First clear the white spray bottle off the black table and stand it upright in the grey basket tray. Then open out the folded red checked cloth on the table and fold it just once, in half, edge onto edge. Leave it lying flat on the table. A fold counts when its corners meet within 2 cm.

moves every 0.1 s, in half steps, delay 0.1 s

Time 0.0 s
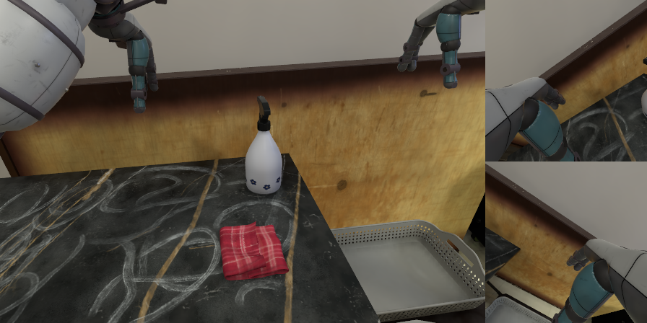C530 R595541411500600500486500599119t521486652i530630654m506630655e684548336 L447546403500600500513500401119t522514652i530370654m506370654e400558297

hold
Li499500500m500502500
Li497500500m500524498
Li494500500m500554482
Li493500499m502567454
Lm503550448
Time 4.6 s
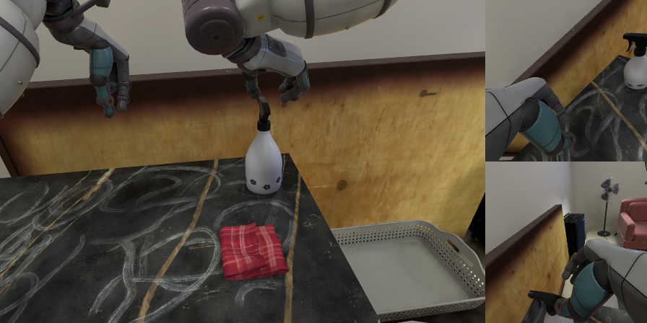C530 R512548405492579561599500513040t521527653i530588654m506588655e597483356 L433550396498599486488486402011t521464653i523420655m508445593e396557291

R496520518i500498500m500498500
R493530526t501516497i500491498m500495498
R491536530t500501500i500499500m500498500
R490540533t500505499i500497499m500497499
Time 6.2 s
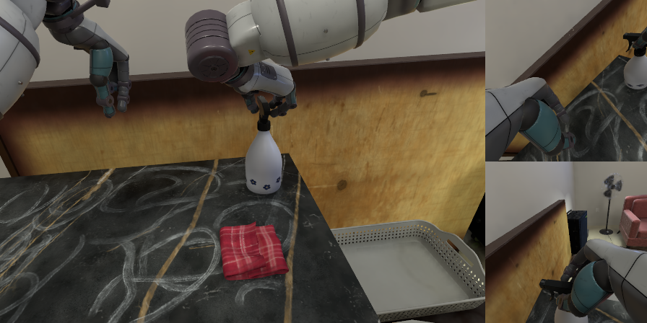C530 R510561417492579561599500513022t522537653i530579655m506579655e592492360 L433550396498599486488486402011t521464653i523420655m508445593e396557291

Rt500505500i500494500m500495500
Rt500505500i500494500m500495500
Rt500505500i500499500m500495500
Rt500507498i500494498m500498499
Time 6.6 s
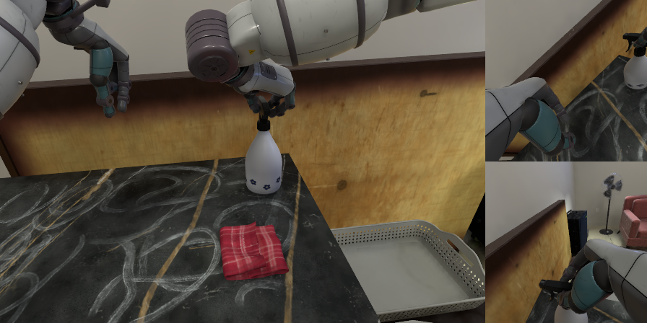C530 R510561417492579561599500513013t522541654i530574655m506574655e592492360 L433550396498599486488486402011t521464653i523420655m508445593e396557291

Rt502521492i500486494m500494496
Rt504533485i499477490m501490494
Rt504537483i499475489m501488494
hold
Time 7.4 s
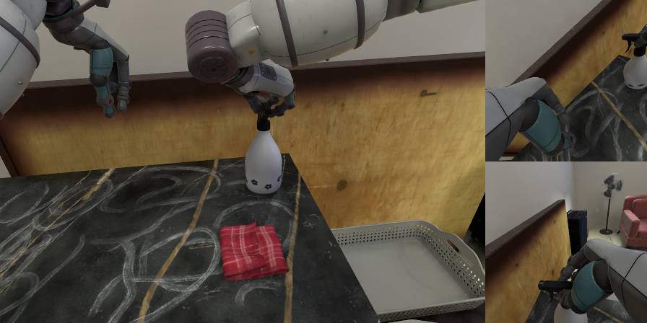C530 R510561417492579561599500513009t522543653i535571654m507574654e592492360 L433550396498599486488486402011t521464653i523420655m508445593e396557291

hold
hold
hold
R502496499
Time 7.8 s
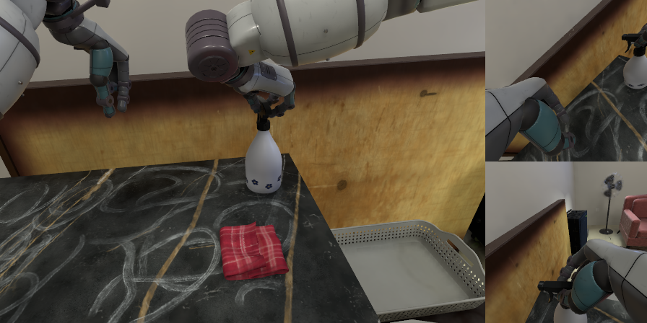C530 R510561417492579561599500513009t522543653i536571654m506574655e592492360 L433550396498599486488486402011t521464653i523420655m508445593e396557291

hold
hold
Rt506536484m500486493
R500496500
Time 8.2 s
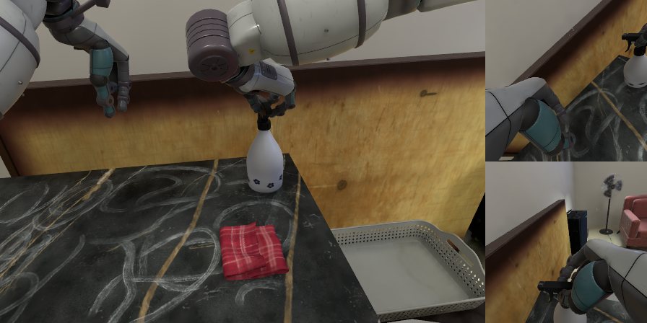C530 R510561417492579561599500513009t522543653i536570654m506574655e593491360 L433550396498599486488486402011t521464653i523420655m508445593e396557291

R506482498
R516466495
R533454490
R549452484t507536484i493476489
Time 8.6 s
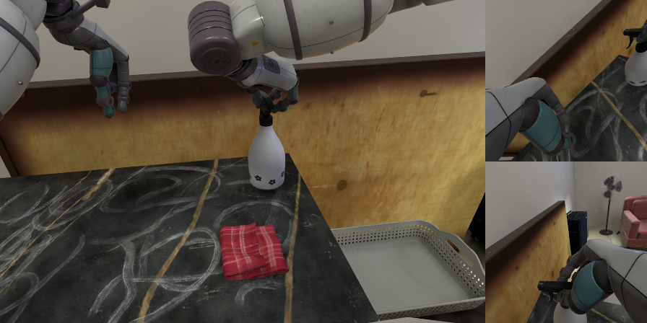C530 R512557416492579561599500513009t522543653i536571654m506574654e594490359 L432550397498599486488486402011t521464653i523420655m508445593e396557291

R572464479
R593480472e593474488
R606494470e601480486
R609498470i493475488e603484482
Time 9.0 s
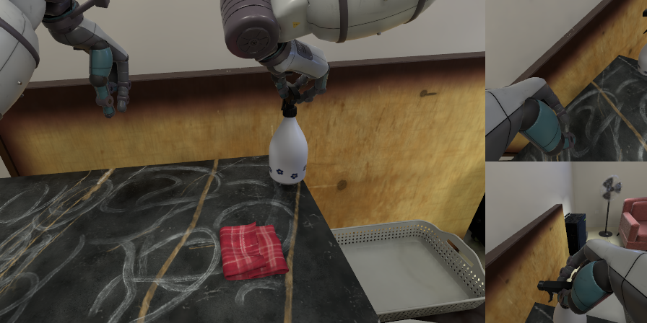C530 R527551412491578561599500514009t523543653i536570654m506574654e609484357 L432550396498599486488486402011t521464653i523420655m508445593e396557291

R610500469
R610500469
R610500469i500476490
R610502469i502476490m502490496
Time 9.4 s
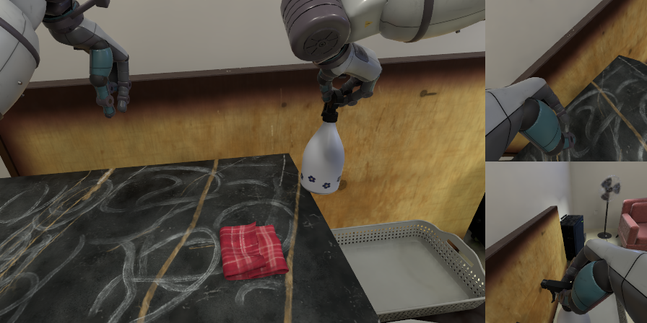C530 R550551405491578562599500514009t521543653i527572654m505571653e631482353 L432550396498599487488486402011t521464653i523420655m508445593e396557291

R608508468e601504463
R606514470e600506459
R603528469i499475489m500489495e596518460
R600542472499500498500e593530462
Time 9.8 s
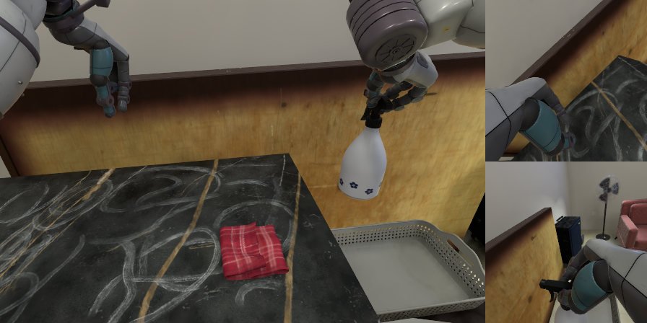C530 R572553399491578561599500514009t522543653i531572655m507572654e653483345 L433550396498599487488486402011t521464653i523420655m508445593e396557291

R590560475499494498500i496474488e591542464
R581574480500488500500i491474487m500488494e587548462
R566590481500482500500e575556466
R552596485500480500500e574576472
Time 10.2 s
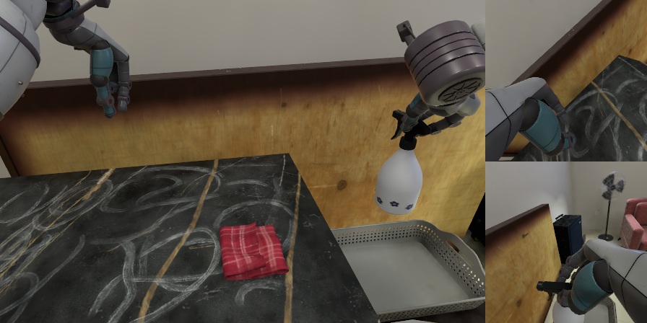C530 R590567394488579561598500520009t523542653i535569654m507574654e672492337 L433550396498599486488486402011t521464653i523420655m508445593e396557291

R537602489500480500500t508538483i495476488e564592480
R529608492500482500500e547584486
R523610494500484500500e537566489
R521610494501484502500e527558489 Le500498500
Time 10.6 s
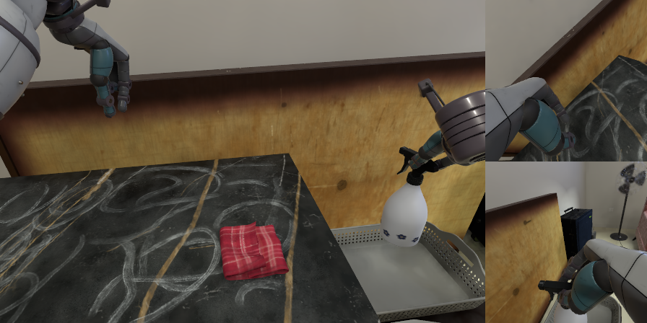C530 R597589392480579558594499533009t522542653i532571654m506573654e684508333 L433550396498599486488486402011t521464653i523420655m508445593e396557291

R521606494501484502500e530558486
R521602494500484500500e535574480
R518584496500486500500e528568480
R513566497501490502500
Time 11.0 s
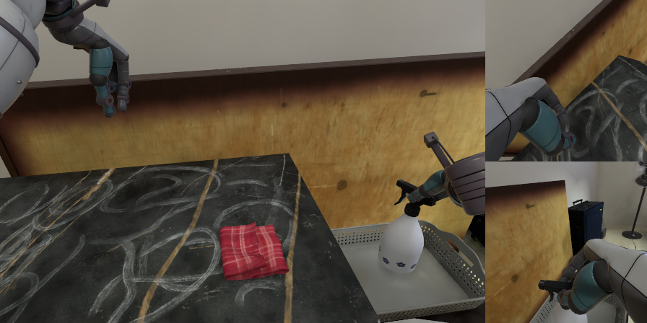C530 R601611391474579555590500543009t523542653i532571654m506573654e690521330 L433550396498599487488486402011t521464653i523420655m508445593e396556290

R504540499501494502500
R502530499e503526498
R502524499e505530496
R502524499e505530496
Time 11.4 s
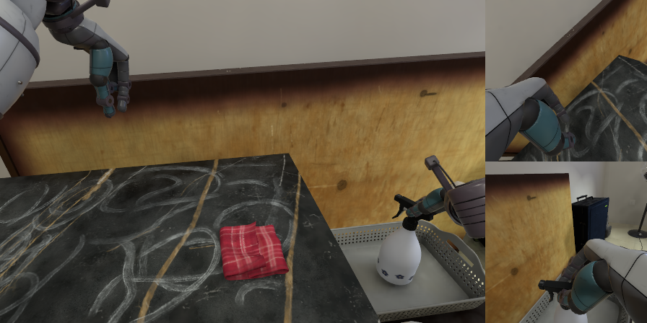C530 R602620391471579554588500547009t523542653i532571654m506573654e692529329 L432550396498599487488486402011t521464653i523420655m508445593e396557291

R502516499
hold
hold
hold
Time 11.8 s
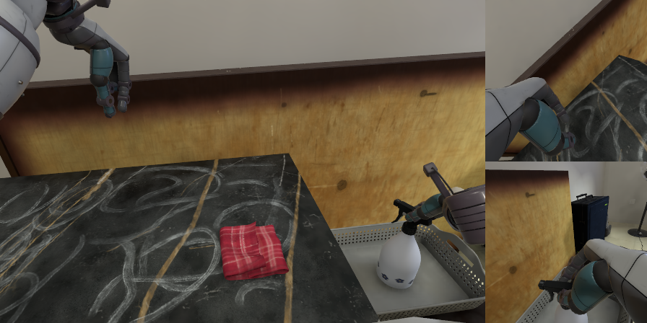C530 R602623391471579554588500547009t523542653i532571654m506573654e693533329 L433550396498599486488486402011t521464653i523420655m508445593e396556291

R500500500
R500504500
R500504500
hold
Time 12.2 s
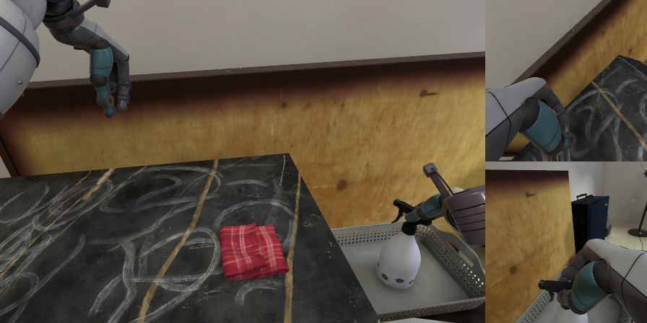C530 R602623391471579554588500547009t523542653i532571654m506573654e693533329 L433550396498599486488486402011t521464653i523420655m508445593e396556291

hold
hold
Rt504520494i498487495m500494498 L507504499
R500500500t499500500i500499500m500499500 L513508497499502498500
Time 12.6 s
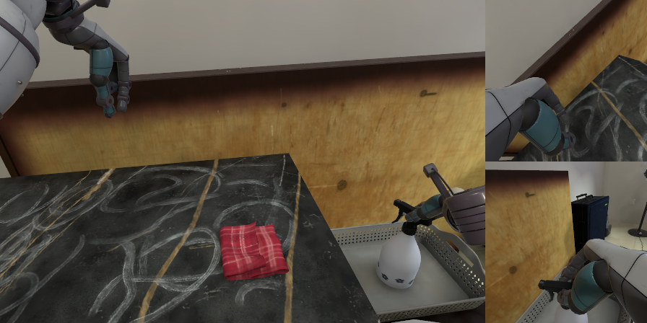C530 R602623391471579554588500547009t523542653i532571654m506573654e693533329 L433550396498599486488486402011t521464653i523420655m508445593e396556291

Rt500499500i500501500m500501500 L525514496497504500500
R498500501 L533520494498504501500
Rt500500499i500501499m500501499 L544528491498504501500
Rm500501500 L548530490497506500500
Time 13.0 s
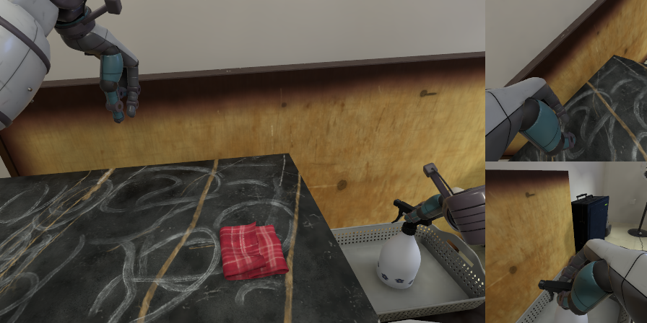C530 R602623391471579554588500547014t522540653i532573655m506574654e693533328 L438553395498599486486485402011t521464653i523420655m508445593e396558291

Rt500496500i500505500m500505500 L554532488497506500500
R502496499t500492500i499510500m500510500 L557534488497506500500
R503482495t499490500i499515500m500513500 L557536488497506500500
R504466489t499490500i498513500m500512501 L557534488497506500500
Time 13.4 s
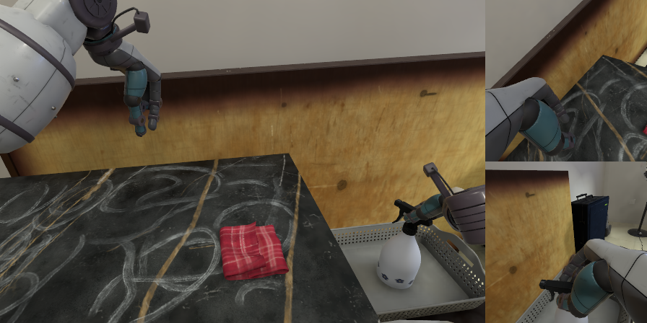C530 R602622391471579554588500547025t522535653i532580654m506581654e693533328 L449560393497599484482484403011t521464653i523420655m508445593e398562292

R506448485t499492500i498509500m500509501 L558534487496506501500
R508436481m500504500 L558534487496506501500
R503430485500498500500m500501500e522470473 L557534488497506500500
R496436488500492500500e516470475 L557534488497506500500
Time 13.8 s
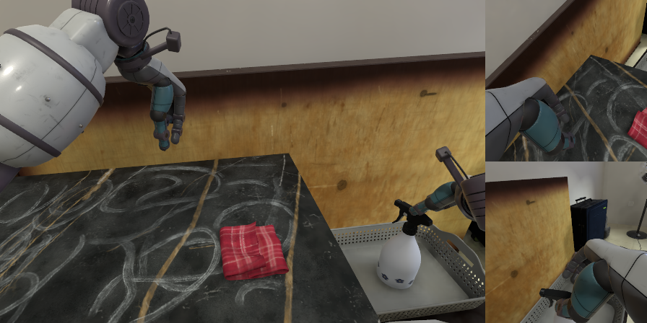C530 R603611387471579554588500547045t521526653i530591654m506592654e697530324 L461567390495598482478481404011t521464653i523420655m508445593e400566294

R486446496499482498500 L557536488497506500500
R480454501499472498500 L558534490498506501500
R475460504499464498500 L560536488497506500500
R469462509499462498500 L558534487497506500500
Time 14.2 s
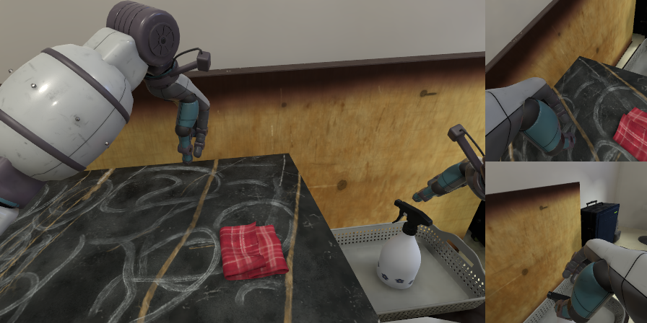C530 R600600387465580549581499559046t521525653i530592654m506591654e701525318 L473575388494598481474480406011t521464653i523420655m508445593e404570296

R466462509497462500500 L556536487496506501500
R465462510497462500500e525504465 L557536488496506501500
R465462510499462498500 L558534490497506500500e518516519
R465464510499462498500 L560534488498506501500
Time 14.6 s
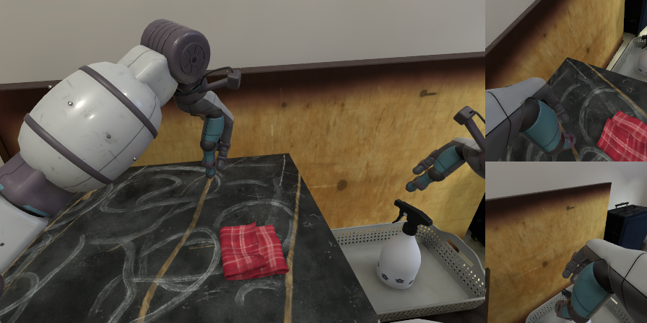C530 R593593388455581537562500578046t521525653i530592654m506591654e705523311 L484582385493597478470477407011t521464653i523420655m508445593e408575300

R462464510500462500500 L557532488498506501500
R459468509498462501500 L556536487497506500500
R453468509499462506500 L554536488497506500500
R447468511500462510500 L550538489497506500500
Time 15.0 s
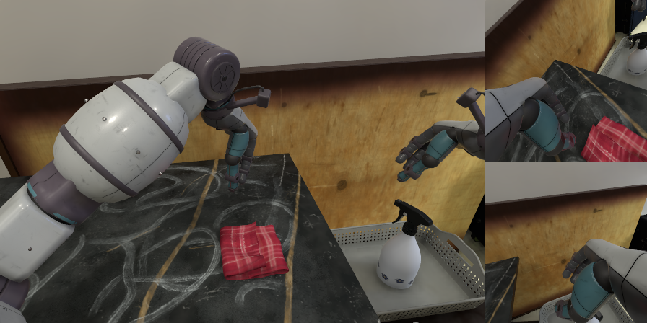C530 R584586389448582523540500592046t521525653i530592654m506591654e707522308 L496589382491597477466476409011t521464653i523420655m508445593e412578304

R443470509503464513500e497488505 L540536489
R441470509503464513500e492482512 L527534489499504498500
R437472507503464513500 L515534490500502500500
R437478507501466514500 L508538491
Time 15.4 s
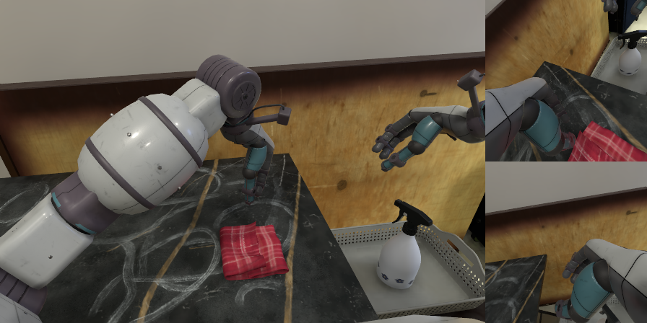C530 R572580390438578509515501599046t521525653i530592654m506591654e706519309 L504596380490597476463474411011t521464653i523420655m508445593e416582305

R439478510501466514500e481498528 L503534495500500500500
R444482506501468512500e482504529 L501534492
R457486506500476510500e480496526 L499526493
R468490505501484507500e485492520 L499518496
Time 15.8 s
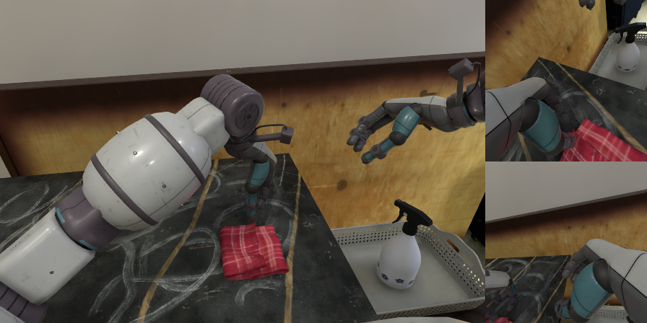C530 R560575391431573494492500600046t521525653i530592654m506591654e702518315 L504603378490597476463474411011t521464653i523420655m508445593e416586302

R484498502501492504500 L500514497
R494494502 L498500501
hold
hold
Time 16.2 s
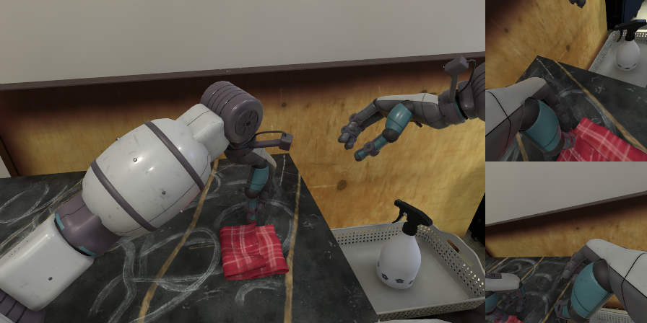C530 R557574391430571491487500599046t521525653i530592654m506591654e700517318 L504605378490597476463474411011t521464653i523420655m508445593e416587301

hold
hold
R500502500
R500504500
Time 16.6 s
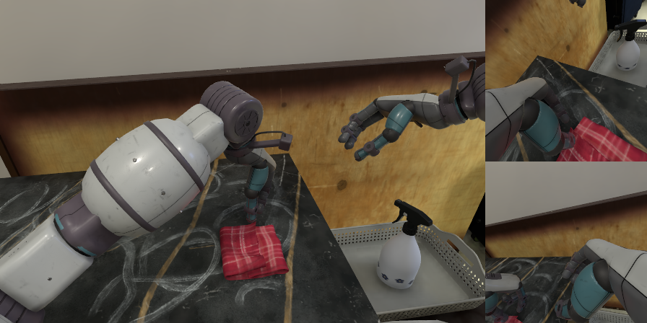C530 R557574391430571491487500599046t521525653i530592654m506591654e700517318 L504605378490597476463474411011t521464653i523420655m508445593e415587301

hold
hold
hold
hold
L498514501
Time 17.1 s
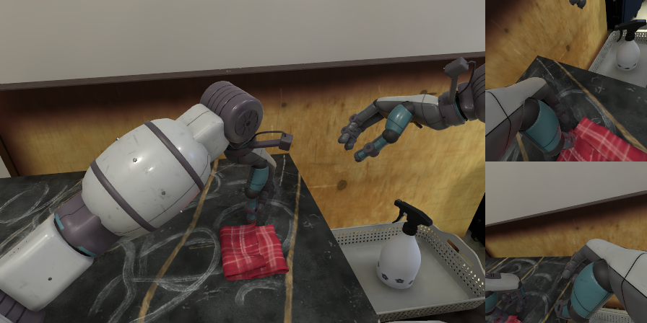C530 R557575391430571491487500599046t521525653i530592654m506591654e700517318 L504605378490597476463474411011t521464653i523420655m508445593e415587301

L497528500
L493536498
L492534493
L493524488
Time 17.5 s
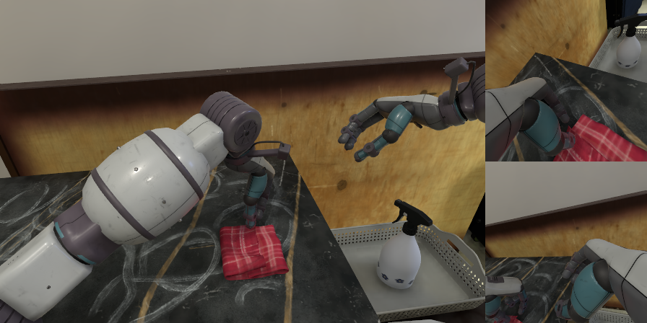C530 R557575391430571491487500599046t521525653i530592654m506591654e700517318 L503611378490597476463474411011t521464653i523420655m508445593e415589299

L492510483
L494504487
hold
hold
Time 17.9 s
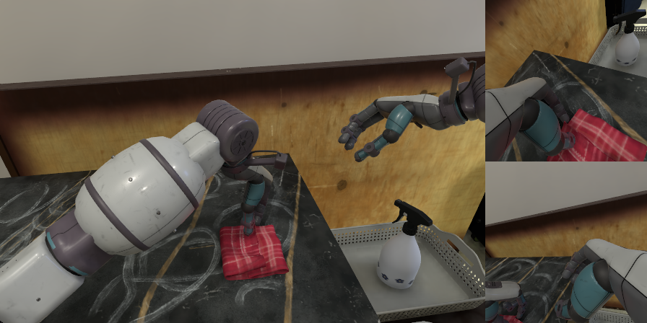C530 R557575391430571491487500599046t521525653i530592654m506591654e700517318 L502612375490597476463475411011t521464653i523420655m508445593e413590296

hold
Lt500495500i500502500
Lt500494500i500504500
Lt500494500
Lt500495500i500504501
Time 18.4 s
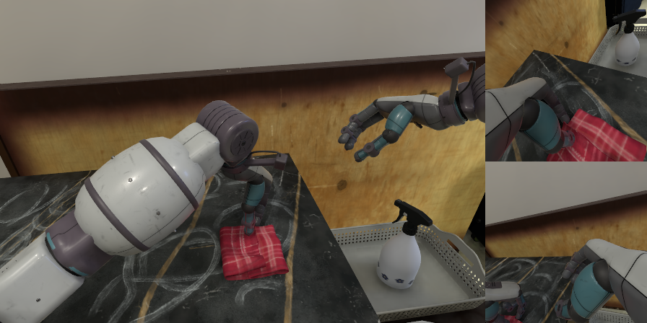C530 R557575391430571491487500599046t521525653i530592654m506591654e700517318 L502613375490597476463474411005t521460653i524423655m508445593e413590296

Lt500495500i500504501
Lt500495500i501504500
Lt500495500i501507500
Lt500495500i501507500
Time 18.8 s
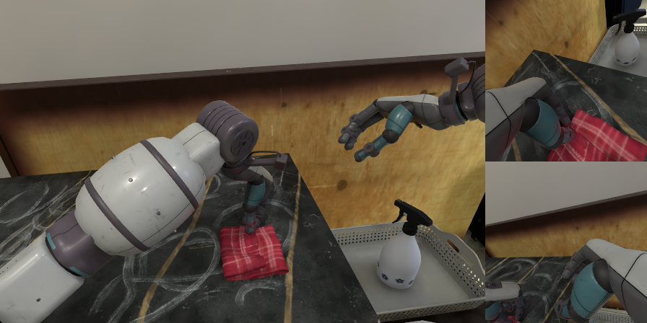C530 R557575391430571491487500599046t521525653i530592654m506591654e700517318 L502613375490597476463474411000t522454653i524429655m508445593e413590296

Lt500495500
Lt500495500i501507499
Lt500493499i501507498
Lt500494498
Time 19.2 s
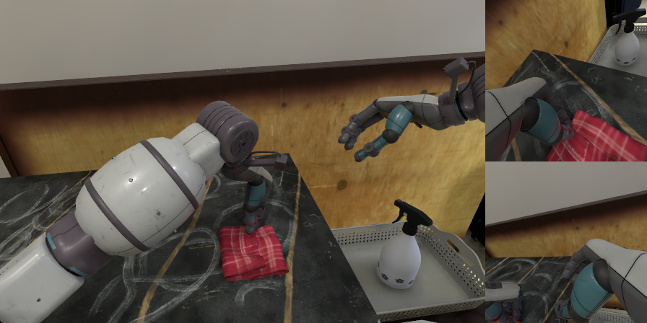C530 R557575391430571491487500599046t521525653i530592654m506591654e700517318 L502613375490597476463474411000t521452654i525433656m508445593e413590296

Lt501489496i502512496m500500497
Lt502484494i503517494m500501496
Lt502482494i503518494
Lm500500496
Lm500500496
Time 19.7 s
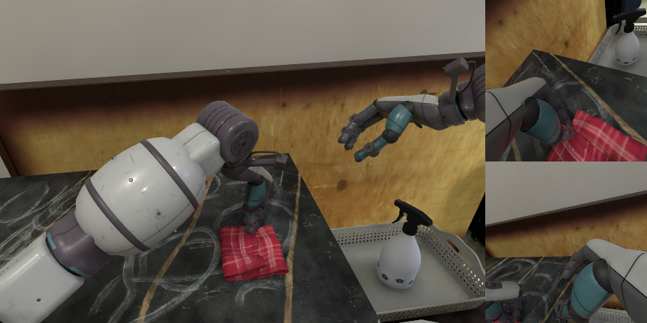C530 R557575391430571491487500599046t521525653i530592654m506591654e700517318 L502613375490597476463474411000t522452654i525434656m508446589e413590296

Lt501481494
Lm500500496
L497494500m501500496
L494482499
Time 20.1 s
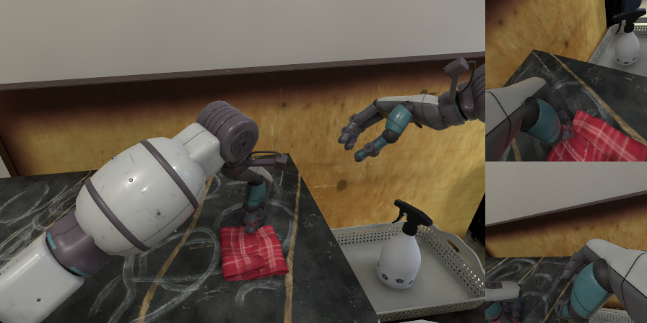C530 R557575391430571491487500599046t521525653i530592654m506591654e700517318 L502613375490597476463474411000t522452654i525435655m508446585e413590296

L490464497m500500496
L488450494m500499497
L488446494
L489452496m500499499
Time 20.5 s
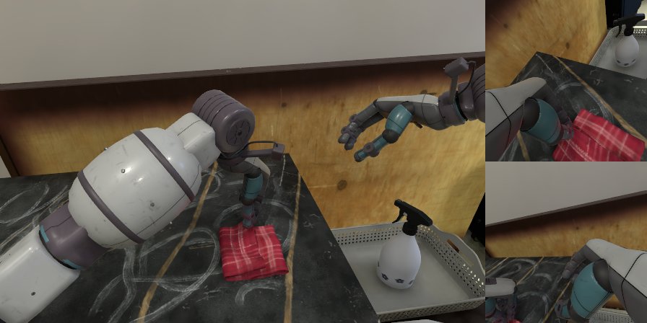C530 R557575391430571491487500599046t521525653i530592654m506591654e700517318 L500607375490597476463474411000t522452654i525435655m509446580e412587297

L492466496m500499499
hold
L497494500
hold
